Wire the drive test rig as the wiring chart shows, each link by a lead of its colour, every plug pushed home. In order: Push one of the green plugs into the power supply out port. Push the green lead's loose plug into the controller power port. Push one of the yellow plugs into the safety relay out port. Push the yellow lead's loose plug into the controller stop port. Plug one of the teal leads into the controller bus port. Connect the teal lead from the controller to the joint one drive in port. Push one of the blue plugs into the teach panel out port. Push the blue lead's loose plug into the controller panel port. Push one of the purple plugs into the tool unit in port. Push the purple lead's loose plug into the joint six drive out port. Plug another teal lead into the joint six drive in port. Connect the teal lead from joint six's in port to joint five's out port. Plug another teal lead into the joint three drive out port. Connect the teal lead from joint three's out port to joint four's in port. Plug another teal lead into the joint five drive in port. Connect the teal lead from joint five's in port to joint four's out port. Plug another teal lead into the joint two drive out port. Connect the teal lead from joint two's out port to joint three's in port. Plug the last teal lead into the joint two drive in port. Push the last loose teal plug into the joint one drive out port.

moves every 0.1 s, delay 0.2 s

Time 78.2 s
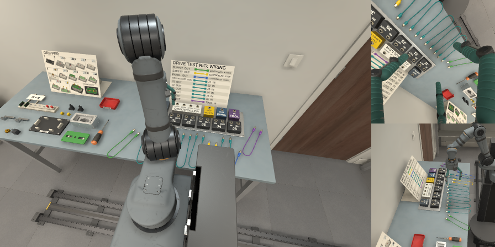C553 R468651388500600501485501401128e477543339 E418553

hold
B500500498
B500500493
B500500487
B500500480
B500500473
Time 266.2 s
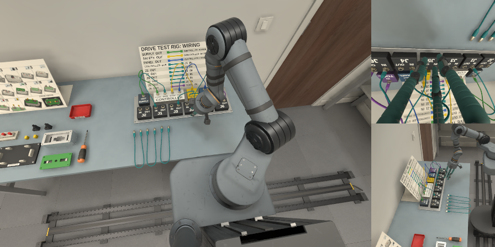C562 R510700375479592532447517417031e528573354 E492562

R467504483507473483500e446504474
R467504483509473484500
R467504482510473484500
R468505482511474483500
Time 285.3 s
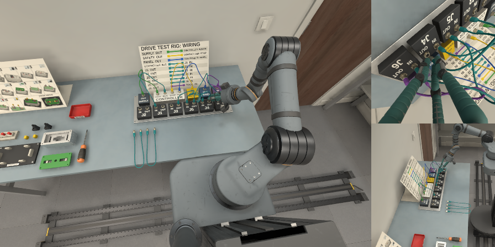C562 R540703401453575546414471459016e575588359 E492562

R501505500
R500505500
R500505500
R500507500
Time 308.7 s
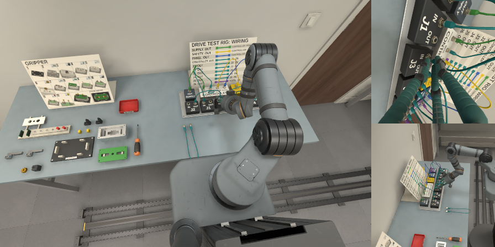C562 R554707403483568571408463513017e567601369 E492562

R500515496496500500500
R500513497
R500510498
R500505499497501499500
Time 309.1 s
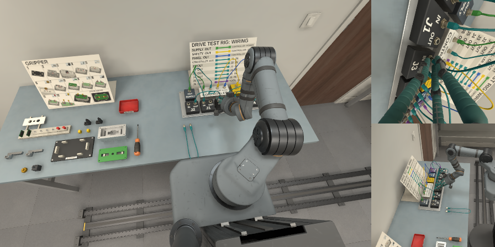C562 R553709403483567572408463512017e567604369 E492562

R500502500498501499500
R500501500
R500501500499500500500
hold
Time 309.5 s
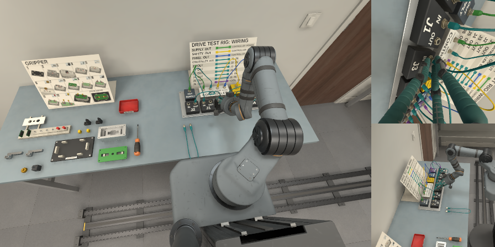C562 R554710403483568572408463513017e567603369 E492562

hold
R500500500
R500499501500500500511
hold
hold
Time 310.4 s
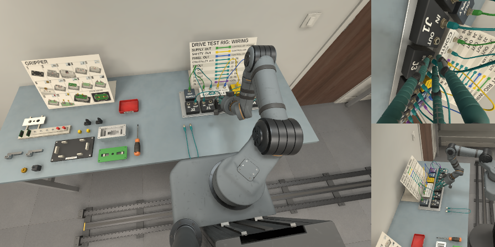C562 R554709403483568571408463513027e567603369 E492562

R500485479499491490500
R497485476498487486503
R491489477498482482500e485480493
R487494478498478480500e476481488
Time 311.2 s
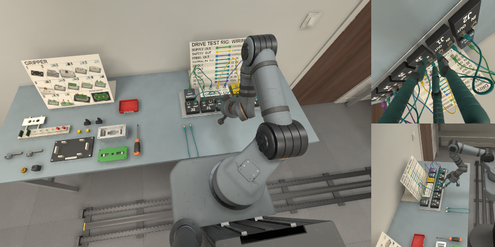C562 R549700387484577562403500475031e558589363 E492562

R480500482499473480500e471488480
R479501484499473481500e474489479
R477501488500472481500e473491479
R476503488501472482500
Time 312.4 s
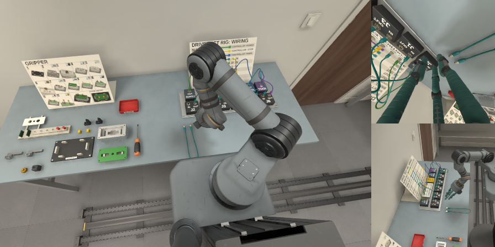C562 R519704367488585551519553417031e513585342 E492562

R477505480508473482500
R476507484508474482500
R477511489507476483500
R483514491507479485500
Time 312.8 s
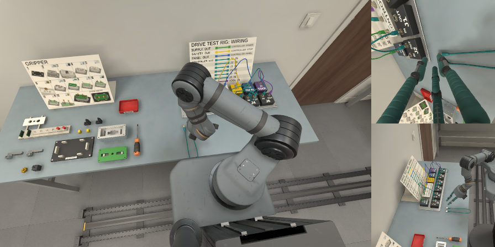C562 R507706361489582556564549441031e501588326 E492562

R489515494506484488500
R493514498504489492500
R496512502502493495500
R498509502501497497500
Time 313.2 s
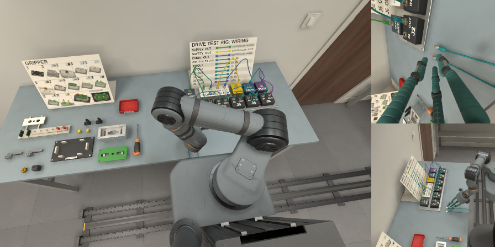C562 R500712356489578561589536471031e488598315 E492562

R500504501500499499500
hold
hold
hold
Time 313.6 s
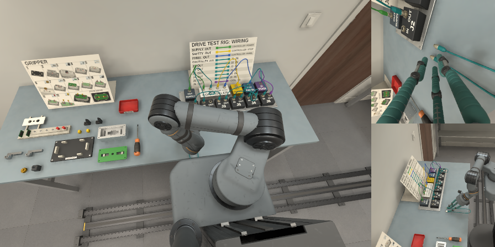C562 R499716356489577562592532478031e486603314 E492562

R498504502
R496507504501499500500
R497508506501498500500
R498508506
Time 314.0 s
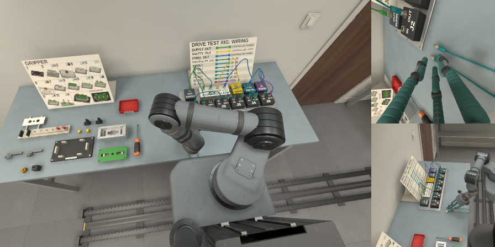C562 R499716357488578562592532478031e486604315 E492562

R499507505
R499506503
R500506501
R500506500500500500469
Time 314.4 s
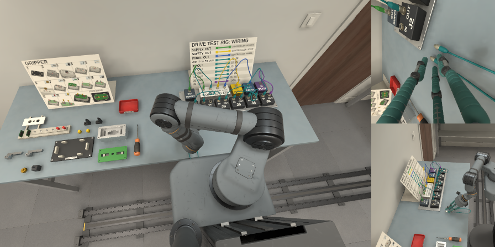C562 R498720359487577563593532479031e486607318 E492562

R500505499
R501505499
hold
R504503501
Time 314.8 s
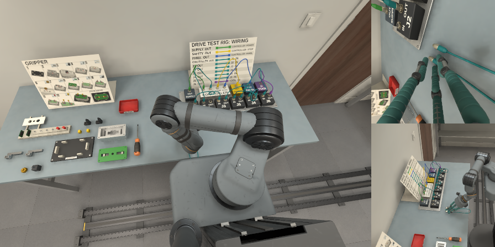C562 R497722359487577563592532480024e486610318 E492562

hold
hold
R505494501499504503500
R506486501498508507500
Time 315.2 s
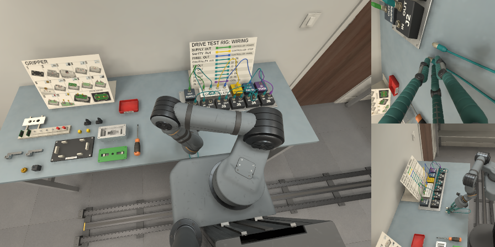C562 R497722359486577563592533480017e486610318 E492562

R504480502496511513500
R504479504495515518500
R504482507494519522500
R505487510493521524500
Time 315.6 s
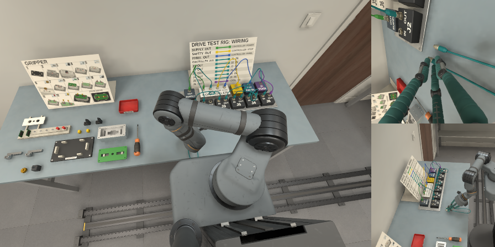C562 R499717359485577562585542469017e490604319 E492562

R505489511492522525500
R505490511492522525500
R504490510492522524500
R504490511491523524500
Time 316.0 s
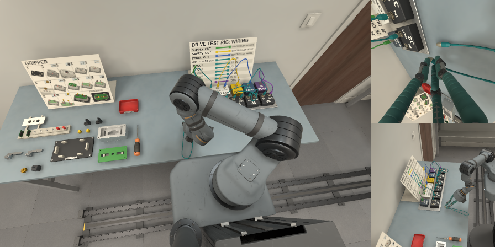C562 R501710363476577560551562441017e504596327 E492562

R504490511490523524500
R504490511490523524500
R504490511491523524500
R504490511490523523500
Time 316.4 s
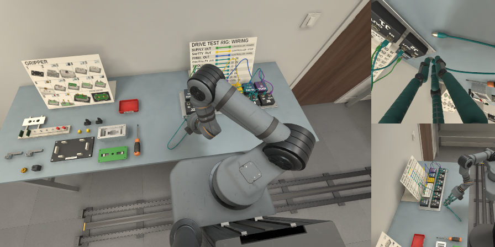C562 R503706367470575559510564424017e517592332 E492562

R503490511490524523500
R502491512490524522500
R502494513490524522500
R503496515491524522500
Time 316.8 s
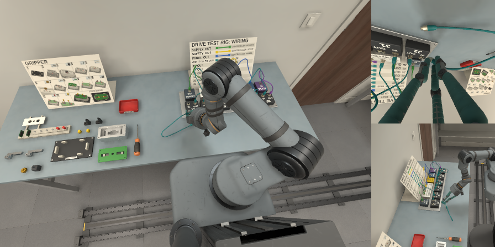C562 R504701373464572560455543422017e527589334 E492562

R503499517491525521500
R502501518491526521500
R502502519492527521500
R502503519493527520500
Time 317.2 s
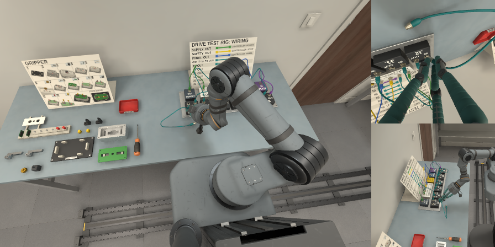C562 R505699380464569563419511442017e531589334 E492562

R501503520494525518500
R500505520495523517500
R499507518496519514500
R498507515497514510500
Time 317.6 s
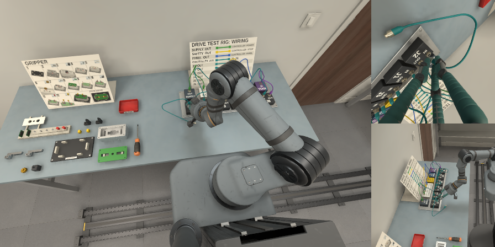C562 R506700389470566569405478479017e532592335 E492562

R497507511499508506500
R497506507500504503500
hold
hold
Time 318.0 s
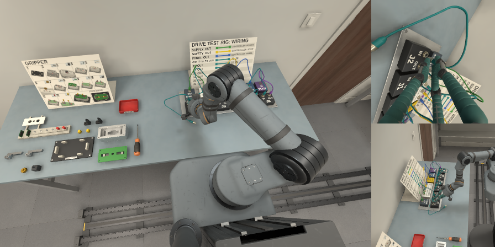C562 R505704395475565571407462502017e530597336 E492562

R500500500500500500500
R500500500
hold
hold
hold
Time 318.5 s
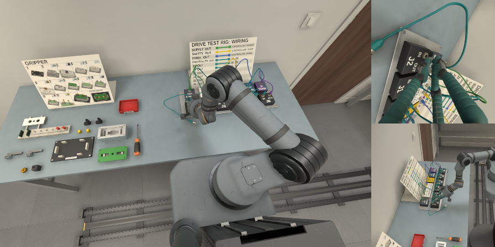C562 R505704396475565572408461503017e530598336 E492562

R500502500501500501500
R500505500501500502500
R500506500
R500504500
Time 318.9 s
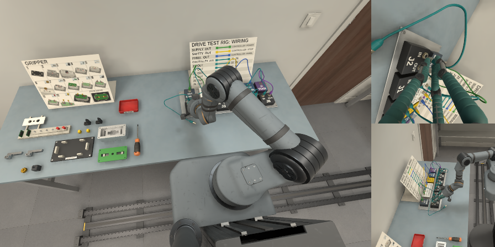C562 R505704396475565572408461503017e530598336 E492562

R500504500
R500504500
R500503499496500498500
R500502499491500496500
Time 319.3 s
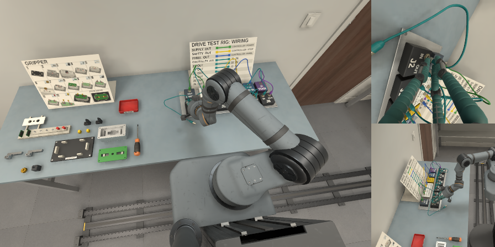C562 R505707396474564573409459503017e530601336 E492562

R501502498489500495500
R501503497490500496500
R502505497494500497500
R502508497
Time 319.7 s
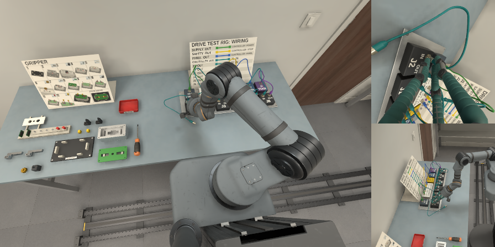C562 R505707396477572566407464506017e529596339 E492562

R503512496498500499500
R503515496497500499500
R503514497
R502510498
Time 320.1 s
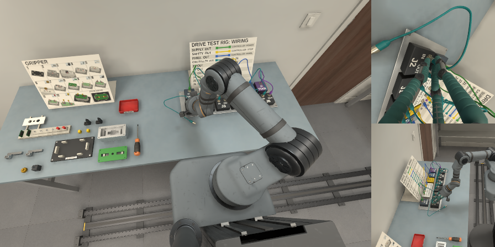C562 R505708397478574563406467507017e529595341 E492562

R501507499
R500503500498501499500
hold
R500503500499500500500
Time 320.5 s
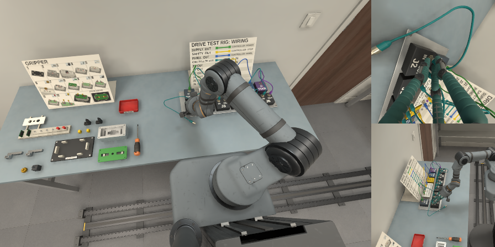C562 R505709397478575563406467508017e529595341 E492562

hold
hold
hold
hold
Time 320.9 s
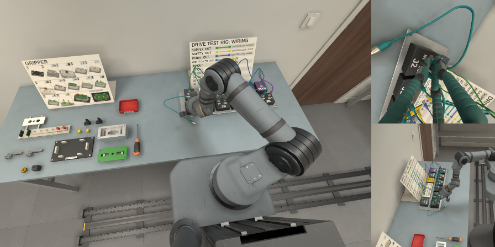C562 R505709396479575562406467508017e528595341 E492562

hold
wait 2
R500501500
R500500500500500500511
R500499500
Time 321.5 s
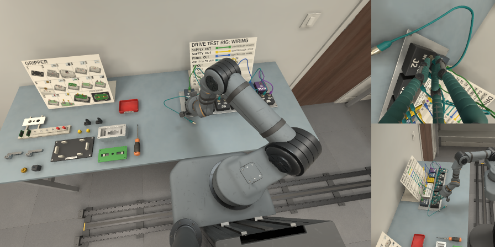C562 R505709396479575562406467508017e529595341 E492562

hold
hold
R500499500499500500500
R502493494497498500500
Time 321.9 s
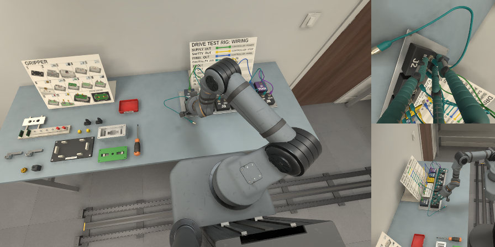C562 R505708396479575562406467508028e529595341 E492562

R504485487495496500500
R505476482491493499500
R504470480487490497503
R501474482485488494500
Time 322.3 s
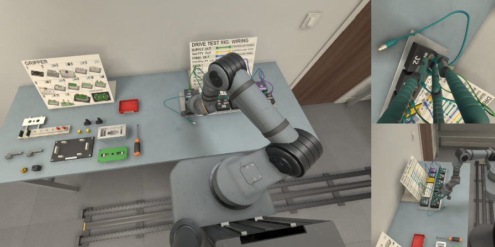C562 R506705393477578559406467507028e531590340 E492562

R498480484484488492500
R497484486485489491500
R498492491489492492500
R499499495493495494500
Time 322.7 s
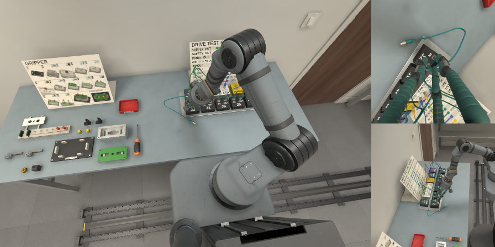C562 R506694385476590537403475497031e537572340 E492562

R498501496494497494500
R497500497495497494500
R497500496495496494500e477490519
R498500497495496494500e473490523
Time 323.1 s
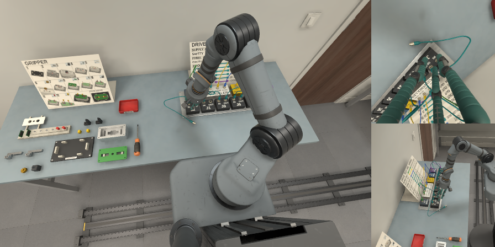C562 R505692382484596522402486490031e532566346 E492562

R496501498494497494500e472491520
R496502498494496493500e472495518
R497504497494496491500e469499514
R496506496493496490500
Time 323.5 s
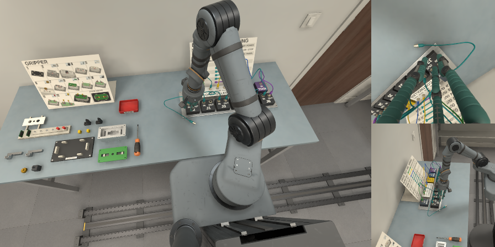C562 R504693380491599513401493485031e521563354 E492562

R495506499494496489500
R496506498493496490500
R496510497492494487500
R494518495490491480500
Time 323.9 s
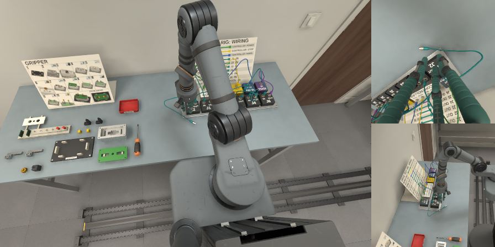C562 R503696378505600503403506478031e509565359 E492562

R493523495489489476500
R495526496490490476500
R499526497492491479500
R502522498495492484500
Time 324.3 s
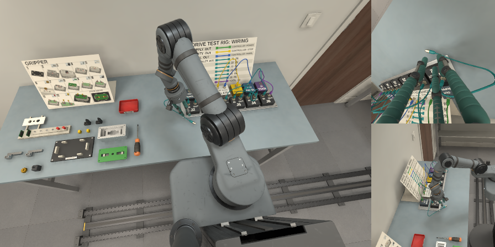C562 R501704376535593489412529463031e493578362 E492562

R502518499498494489500
R501513499499496494500
R501507500500498497500
hold
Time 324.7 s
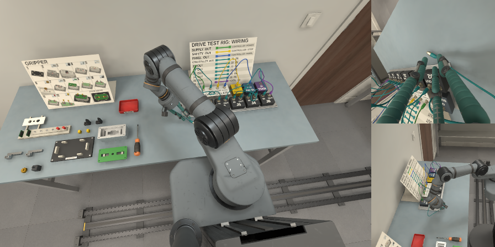C562 R501713374555582487424544452031e479599362 E492562

R500501500
hold
hold
hold
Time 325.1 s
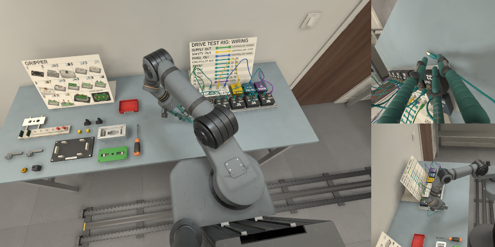C562 R501714375557581488425545451031e477602361 E492562

R498494508495500504494
R498490514490501507500
R506497506489501509500
R514507494490501508500
R517512490494501505500
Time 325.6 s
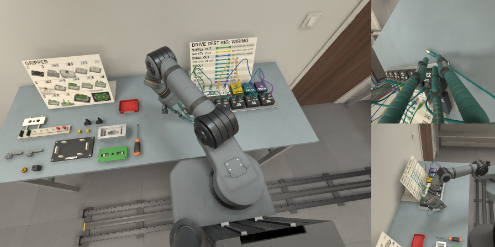C562 R500712378553583482423537449025e481602364 E492562

R515513491
R511513492
R508512495
R505509497
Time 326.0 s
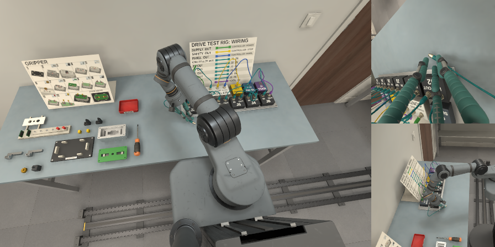C562 R507716374546585473420526446025e488603368 E492562

R503507499
R501507499
R500506500500500500475
R499504501
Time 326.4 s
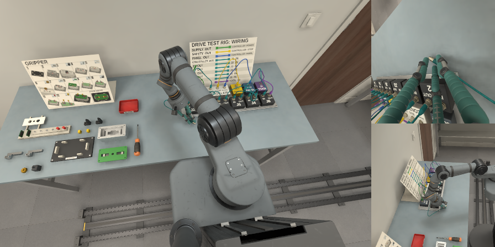C562 R509721373546585473420526446025e489606369 E492562

R499503501
hold
hold
hold
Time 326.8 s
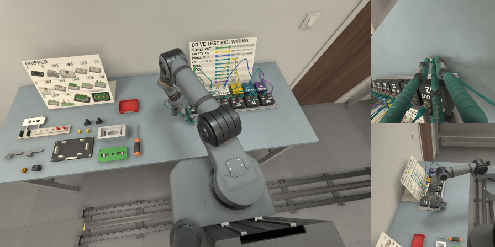C562 R509722373546585473420527446019e489608369 E492562

R499502500
hold
hold
hold
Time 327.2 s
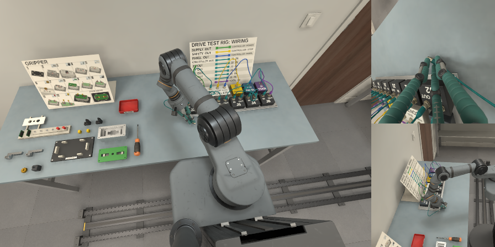C562 R509722373546584473420527446017e489608369 E492562

hold
R500493499502501504500
R501482499505503508500
R507473499508505512500
R513470500510507515500
R518470503513509519500
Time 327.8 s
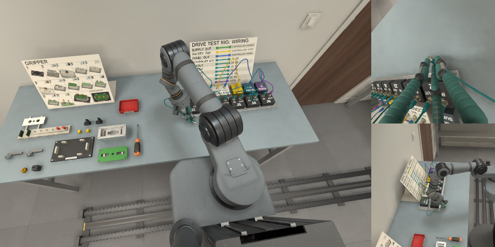C562 R510717373538589477417523450017e492599369 E492562

R522470507515511522500
R526472509517512523500
R528474510518513522500
R528476509519514521500
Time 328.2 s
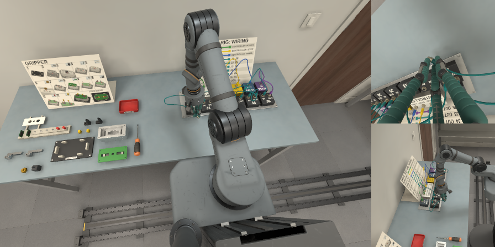C562 R516705374512599492407508463017e512574368 E492562

R527478509519514520500
R520484511516511515500e549499489
R514493511512508510500e530506487
R513497511511507508500e524510489
